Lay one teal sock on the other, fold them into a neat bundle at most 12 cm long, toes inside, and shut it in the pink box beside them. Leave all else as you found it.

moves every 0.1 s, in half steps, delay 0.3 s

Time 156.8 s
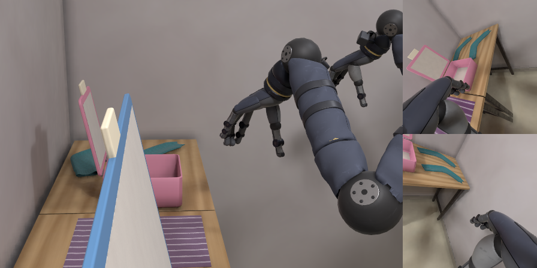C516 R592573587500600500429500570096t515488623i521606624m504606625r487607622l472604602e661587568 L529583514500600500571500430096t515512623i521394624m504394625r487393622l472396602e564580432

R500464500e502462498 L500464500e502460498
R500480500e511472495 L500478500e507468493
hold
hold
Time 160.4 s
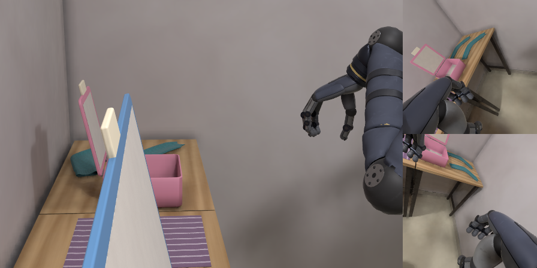C516 R622579563500600500418500557047t515516624i521577626m504578625r488578622l473581609e698588554 L570579527500600500584500446046t515484624i521423626m504422625r488422622l473420609e578581451

B500500506
B500500520
B500500538
R498500498 L498500496 B500500553
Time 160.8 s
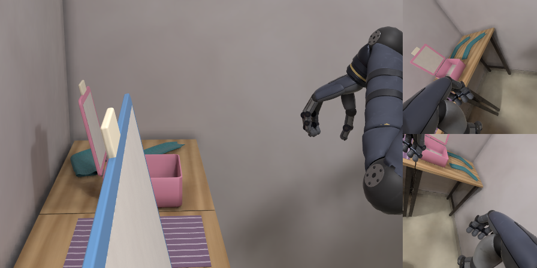C516 R622580564500600500417500556047t515516624i521577626m504578625r488578622l473581609e697589552 L570580527500600500584500446046t515484624i521423626m504422625r488422622l473420609e578581451

B500500563
R498500498 B500500567
B500500565
B500500557
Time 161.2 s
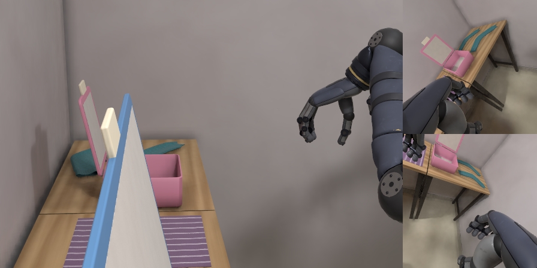C516 R612580557500600500411500546047t515516624i521577626m504578625r488578622l473581609e690589554 L565580514500600500590500457046t515484624i521423626m504422625r488422622l473420609e582581442

B500500545
B500500529
B502500512
R502500502 L502500504 B511500501
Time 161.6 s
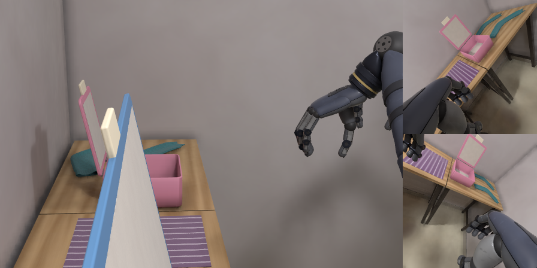C516 R599580545500600500404500529047t515516624i521577626m504578625r488578622l473581609e675589556 L561580494500600500596500474046t515484624i521423626m504422625r488422622l473420609e590581425

R502500504 B526500498
L493502505 B538500499
B540500500
B531500500
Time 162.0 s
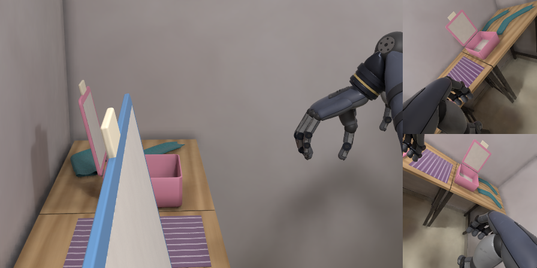C516 R595579543499600500403499526047t515516624i521577626m504578625r488578622l473581609e670589557 L559579491500600500597500477046t515484624i521423626m504422625r488422622l473420609e592581422

B515500499
B506500494
B507500484
B514500472
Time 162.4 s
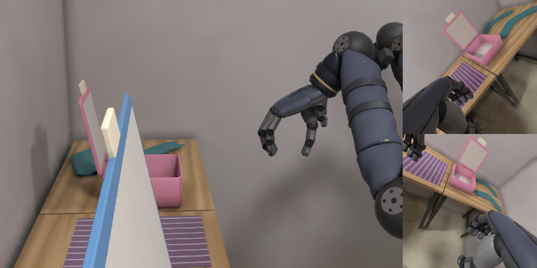C516 R579580551501600499403501526047t515516624i521577626m504578625r488578622l473581609e656589563 L543580499501600500597499477046t515484624i521423626m504422625r488422622l473420609e578581429

B521499461
L491504507 B528499450
R500500504 B532498442
B536498435
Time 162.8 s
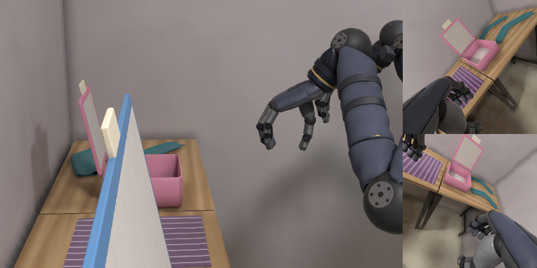C516 R581579555499600500405499531047t515516624i521577626m504578625r488578622l473581609e656589565 L542579506500600500596500472046t515484624i521423626m504422625r488422622l473420609e572581434

B539497429
R500502502 L500502502 B541497424
B543497422
R502500502500502500500 L502500502 B544497422
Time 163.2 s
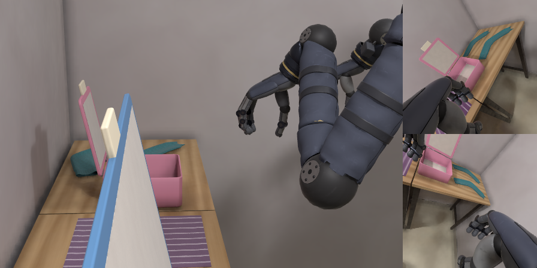C516 R582579575500600500412500548047t515516624i521577626m504578625r488578622l473581609e658589570 L535579533500600500589500455046t515484624i521423626m504422625r488422622l473420609e553581456

B543497421
B542497423
B540497428
B536497434
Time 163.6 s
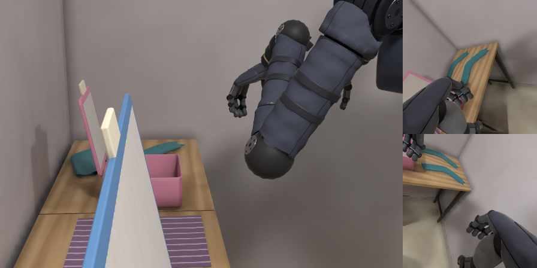C516 R589579600500600500426500568047t515516624i521577626m504578625r488578622l473581609e661589577 L533580570500600500576500435046t515484624i521423626m504422625r488422622l473420609e533581489

R500500498 B532498442
B528498452
B522499461
B516499471
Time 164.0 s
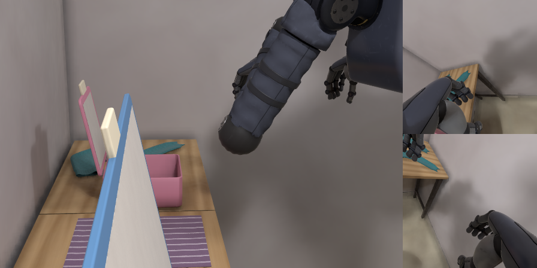C516 R600580620500600500442500582047t515516624i521577626m504578625r488578622l473581609e666589582 L539580603500600500561500421046t515484624i521423626m504422625r488422622l473420609e522581525

L498498496 B510499482
R498498496
R498498498500498500500 B503499505
B506499516
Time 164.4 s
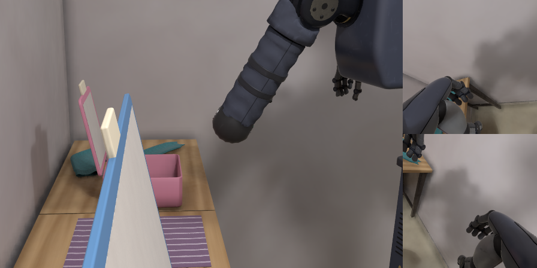C516 R607580629500600500451500587047t515516624i521577626m504578625r488578622l473581609e669589585 L544580619500600500552500415046t515484624i521423626m504422625r488422622l473420609e519581546

L498502500 B510499527
R498502504 B513500539
B517500550
R496500498 L498500498 B521500558
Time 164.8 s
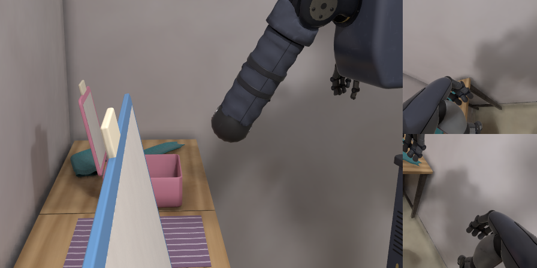C516 R604579630500600500449500586047t515516624i521577626m504578625r488578622l473581609e668589588 L542579619500600500554500416046t515484624i521423626m504422625r488422622l473420609e518581547

B524501566
L498500500500498500500 B527501575
B529502581
L498500500 B530502585
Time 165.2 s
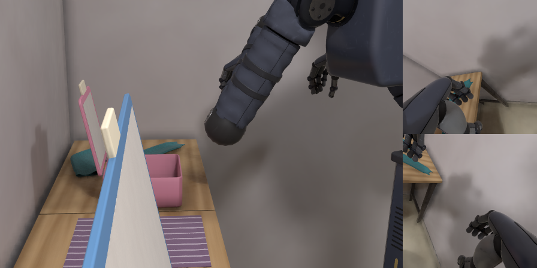C516 R587579635500600500437500578047t515516624i521577626m504578625r488578622l473581609e658589600 L527579615500600500565500424046t515484624i521423626m504422625r488422622l473420609e514581541

B530502587
B530503587
B530503587
B530503582
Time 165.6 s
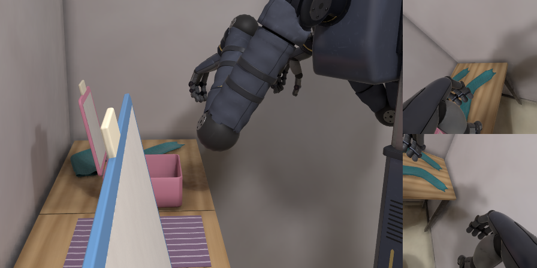C516 R560580638500600500421500562047t515516624i521577626m504578625r488578622l473581609e637589619 L506580604500600500581500441046t515484624i521423626m504422625r488422622l473420609e510581530

B528502576
B526502571
B524502564
B521502556
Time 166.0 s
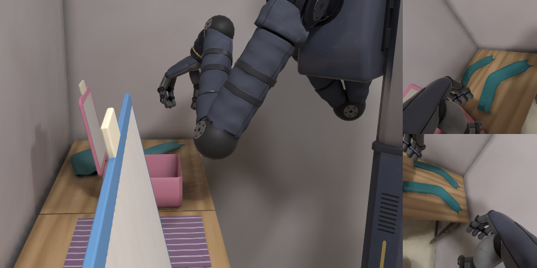C516 R531580633500600500409500541047t515516624i521577626m504578625r488578622l473581609e610589633 L486580588500600500593500462046t515484624i521423626m504422625r488422622l473420609e508581516

B517501546
B513501534
L504498502 B509501523
R504498502 B505501512
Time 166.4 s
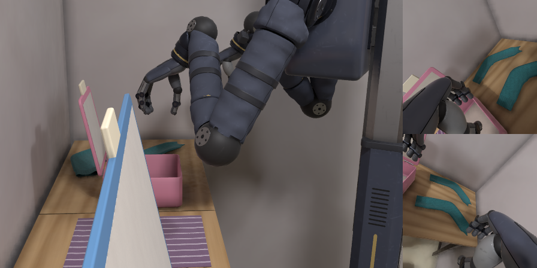C516 R510580625500600500403500524047t515516624i521577626m504578625r488578622l473581609e587589640 L474580572500600500598500480046t515484624i521423626m504422625r488422622l473420609e509581506

L502498502500502500500
hold
hold
hold
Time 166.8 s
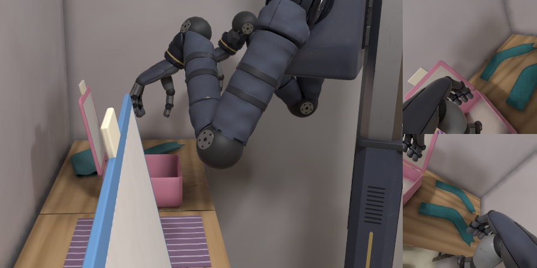C516 R503579622500600500402500518047t515516624i521577626m504578625r488578622l473581609e577589641 L471580567500600500599500486046t515484624i521423626m504422625r488422622l473420609e510581502

hold
R488504503t500504500i500495500m500496500r500496500l500496500e494494520 L495502512500496500500t500496500i500505500m500504500r500504500l500504500 B500500500
R475508508500498500500t500505500m500495500r500495500l500495500e486490537 L489504525500492500500t500495500m500505500r500505500l500505500
R467512513500496500500t500505500m500495500r500495500l500495500e485490531 L484508535500490500500m500505500r500505500l500505500
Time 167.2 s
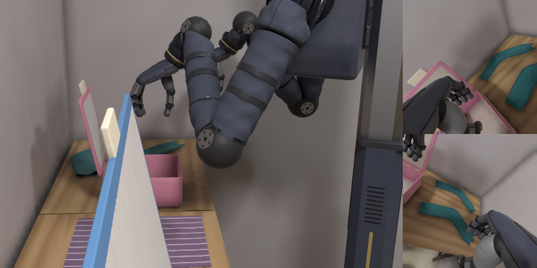C516 R504579622500600500402500518047t515516624i521577626m504578625r488578622l473581609e577589642 L471579568500600500599500485046t515484624i521423626m504422625r488422622l473420609e509581502

R460516514500496500500t500504499i500497499m500499499e484494517 L480510538500488500500t500496499i500503499m500501499
R454518514500494500500t501513497i500492498m500497499 L478510540500486500500t501487497i500508498m500504499
R448520515500494500500t500503500i500498500m500499500 L474512540500484500500t500497500i500502500m500501500
R444522518500494502500t501508499i500496500m500497500 L470516541500482500500t500492499i500504500m500503500
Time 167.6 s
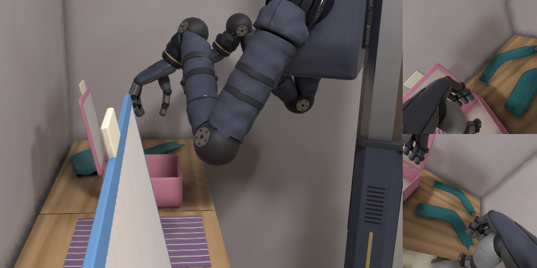C516 R498581624500600500401500517038t515520624i521573626m504573625r488573622l473576609e575588647 L469581573500600500600500490037t515479624i521427626m504427625r488427622l473425609e508581507

R442524518500494502500t499494502i500504501m500500501 L468518541500482502500t499507502i500496501m500499501
R440526520500494500500 L466520539500482502500
R440524518500494500500 L464522535500484500500
R440522518500494502500t500497500i500502500 L463524530502486500500i500498500
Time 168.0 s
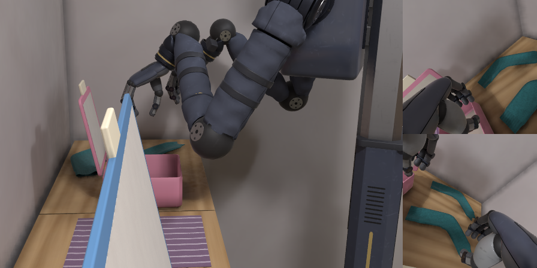C516 R487586627500600500401500512027t516528623i521568625m504571625r488573622l473575609e571586649 L463584582501600500600499503026t515472623i521432625m504429625r488427622l473425609e506581517

R440522518500494502500 L459526524502490502500
R444522517 L460528516500492500500
R448520517500496502500 L459528510500492500500
R452518515500494502500 L459526506500494502500
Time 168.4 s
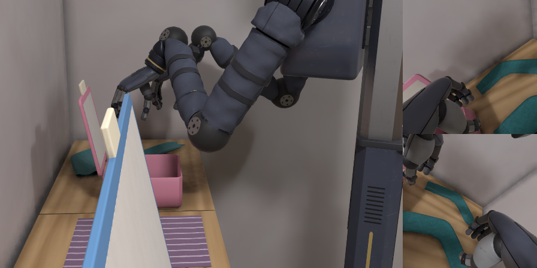C516 R474591632500600500400501508035t515522625i521572625m504572626r488573622l473575609e564584650 L455589589500600500599500514035t515478625i521428625m504428626r488427622l473425609e505580526

R458514514 L462524502500494502500
R465514511500498500500e479486514 L468520501502494500500e490494499
R471512509500498500500 L476516500502496500500
R483506506 L486510499
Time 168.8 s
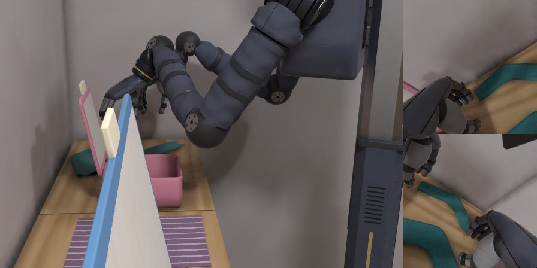C516 R463596635500600500400500504036t515522624i521572625m504572626r488573622l473575609e558582651 L446595591500600500598500519036t515479625i521428625m504428626r488427622l473425609e503579529

hold
hold
hold
R490502503500498500500 L492504499500498500500
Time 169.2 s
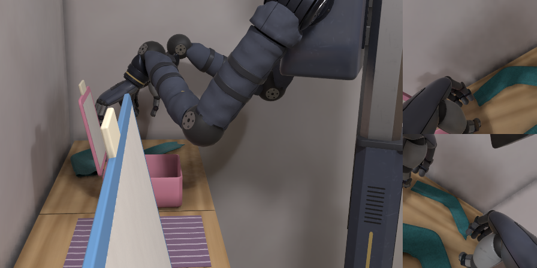C516 R458598637501600500400501503036t515522624i521572625m504572626r488573622l473575609e554579653 L442598591500600500598500522036t515479625i521428625m504428626r488427622l473425609e502578529

R478504504 L482508500
R469508505e479484512 L476512502500498500500
R465512505500498500500e478478522 L474514501500498500500
R463514508e474480516 L472516499
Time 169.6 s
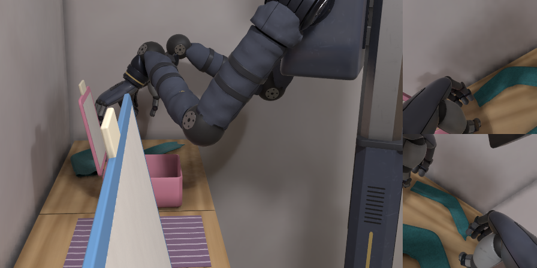C516 R457598637500600500400500502036t515522624i521572625m504572626r488573622l473575609e554579653 L441598591500600500597500522036t515479625i521428625m504428626r488427622l473425609e502578529

R461516508500498502500 L470518501500498502500
R459522506 L470522499500496502500
R459526506500498502500e476482502 L470526499500496500500
R463530506502496500500e475478512 L472530501500496500500
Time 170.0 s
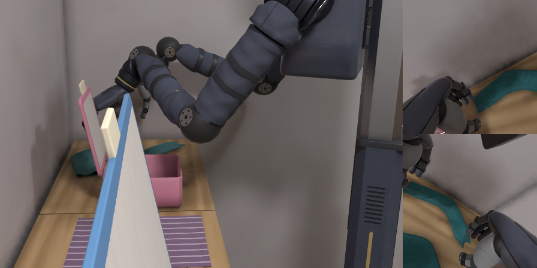C516 R449601639501600500400501501036t515522624i521572625m504572626r488573622l473575609e549575656 L435601591500600500597500523036t515479625i521428625m504428626r488427622l473425609e500576530

R467530509e477482506 L474530503500496500500
R469532507500498502500e480488494 L476530502500496500500
R472530503 L478530500
R476532502500498502500 L482530498500498502500
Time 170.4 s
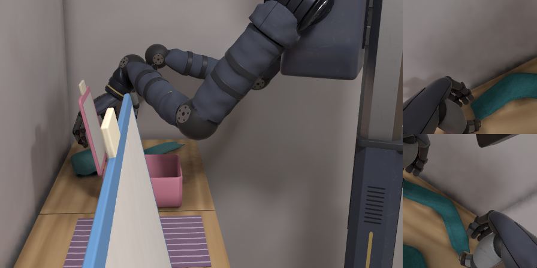C516 R441606640501600500400501499036t515522624i521572625m504572626r488573622l473575609e543572656 L429607591500600500596500526036t515479625i521428625m504428626r488427622l473425609e498575532

R478530500 L486528499500498502500
R484530502500498500500 L488528499
R488530501 L490526499
R490526501 L494522499
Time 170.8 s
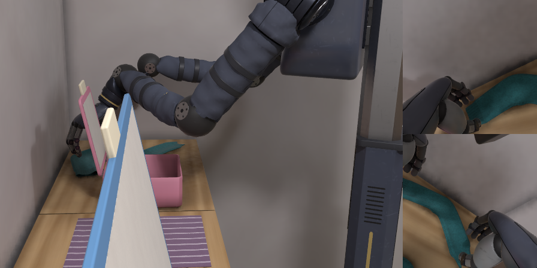C516 R435613641500600500400500497036t515522624i521572625m504572626r488573622l473575609e539569654 L424614591500600500596500528036t515479625i521428625m504428626r488427622l473425609e498574534

R494520501 L496518500
R498512500 L498512500
hold
R500500500
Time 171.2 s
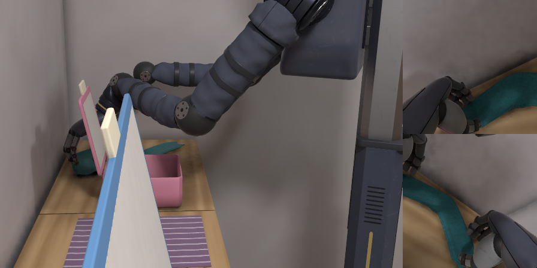C516 R432619641500600500400500497036t515522624i521572625m504572626r488573622l473575609e536568652 L422619591500600500596500529036t515479625i521428625m504428626r488427622l473425609e498573535

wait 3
R500502500
R500504500 L500504498
R500506500 L500506500
R500506498 L502508500
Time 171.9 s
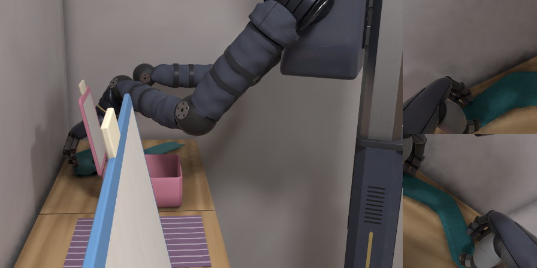C516 R432620641500600500400500497036t515522624i521572625m504572626r488573622l473575609e535568651 L422620591500600500596500529036t515479625i521428625m504428626r488427622l473425609e498573535

R500506498 L502506500
R500506500 L500508500
R500506500 L500506500
R500508500 L500506500
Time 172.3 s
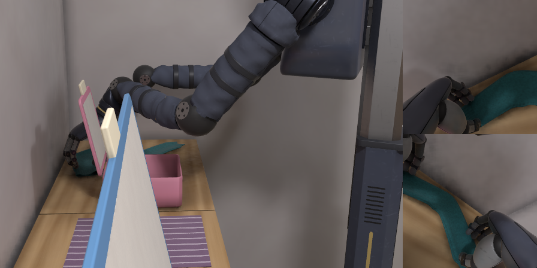C516 R432622641500600500400500497036t515522624i521572625m504572626r488573622l473575609e535568651 L422621591500600500596500529036t515479625i521428625m504428626r488427622l473425609e498574535

R502508500 L500506500
R502506500 L500506500
R500506500 L500506500
R500506502 L500508500
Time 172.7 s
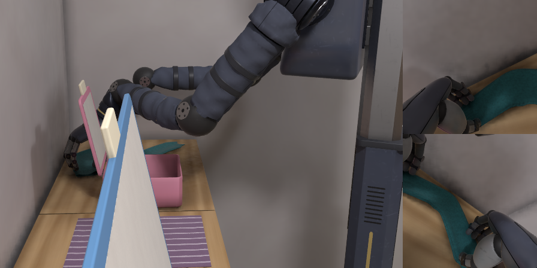C516 R432623641500600500400500497036t515522624i521572625m504572626r488573622l473575609e535568650 L422623591500600500596500529036t515479625i521428625m504428626r488427622l473425609e498574536

R500506500 L500508498
R500508500 L500508498
Lt501500499
R500508502 L500508500
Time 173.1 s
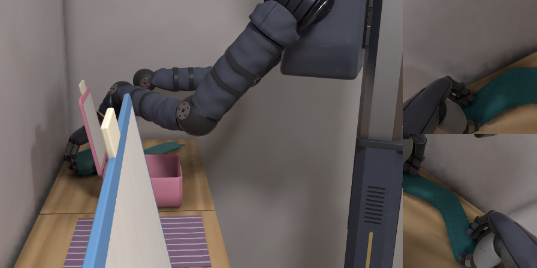C516 R432624641500600500400500497036t515522624i521572625m504572625r488573622l473575609e535568650 L422624591499600500596501529036t514479625i521428625m504428625r488427622l473425609e498574536

hold
R500510502m500501500
hold
L500508500
Rt500501500 Lr500503500l500503500
Lt500495500i500502500m500502500r500506500l500506500
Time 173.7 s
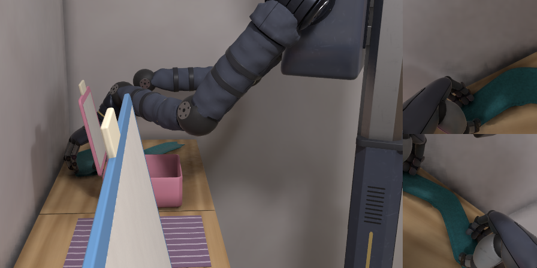C516 R432624641499600500400499497036t515521624i521572625m504572625r488573622l473575609e535568650 L422624591499600500596501528036t515479624i521428625m504428625r488427622l473425609e498574536

Lt501491499i500505499m500503499l500505500
Rt500505500i500496500m500496500r500495500l500495500 Lt501489498i500506499
L500510498t501491498i500506499m500503499r500502500l500502500
Ri500496500m500496500r500495500l500495500 L500508498m500503500r500502500l500502500
Rt500505500i500496500m500496500r500495500l500495500 Lt500497500i500503500r500502500l500503500
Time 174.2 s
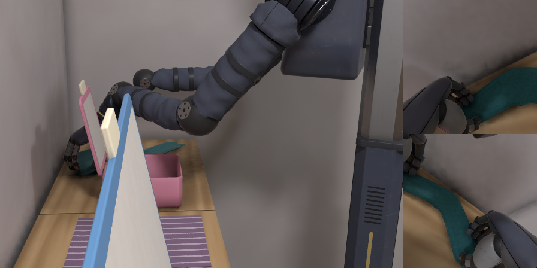C516 R432624641499600500400499497036t515521624i521572625m504572625r488573622l473575609e535568650 L422624591499600500596501528028t515473623i521431625m504430625r488433622l472431609e498574536

R502508500t500505500i500496500m500496500r500495500l500495500 Lm500502500r500503500
Rt500505500i500496500m500496500r500495500l500495500 L500510500t500498500i500502500m500502500l500503500
Rt500505500i500495500m500496500r500495500l500495500 Lt500498500i500503500m500503500r500503500
R500510502t500505500i500495500m500496500r500495500l500495500 Lt500497499l500502500
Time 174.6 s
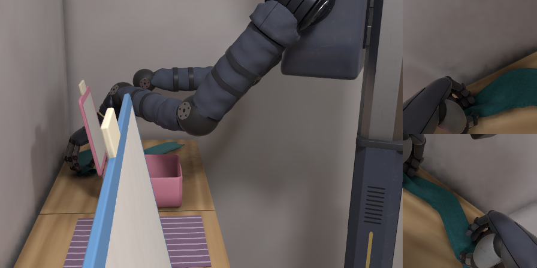C516 R432624641500600500400500497027t515525625i521567625m504566625r488566622l472568609e535568650 L422625591499600500596501528017t516466622i521435624m504433624r488435622l472433609e498574536

Rt500506500i500495500m500496500r500495500l500495500 Li500503500r500502500l500502500
Rt500506500i500495500m500496500r500494500l500495500 Lm500502500r500502500l500502500
Rt501506500i500495500m500496500r500494500l500495500 Lt499499500i500502500
Rt501507499i500495500m500496500r500494500l500495500
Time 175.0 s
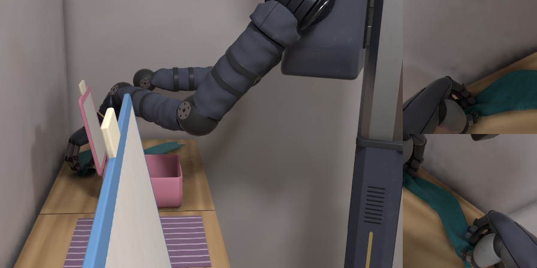C516 R432624641499600500400499497018t514529625i521562625m504562625r488560622l472562609e535568650 L422625591499600500596501529012t516464622i521437624m504436624r488438622l472436609e498574536

Rt501507499i500494499m500495500r500494500l500495500 Lt500499500r500501500l500501500
Rt501507499i500494499m500495500r500494500l500495500 Lt500498500i500502500m500501500r500501500
Ri500494500m500495500l501495500 Ll500502500
Rt500505500i500495500m500495500l501496500 Lr500501500
